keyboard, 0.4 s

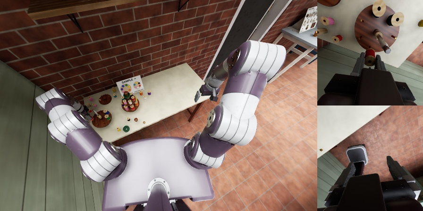R 296 606 405, 0 100 0, 100 0 10, 94. L -557 807 371, 0 100 0, 63 0 -78, 31. Base. Camera 1738, 0 86 51, 100 0 0

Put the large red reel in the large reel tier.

L> d1 f16 w2 x10
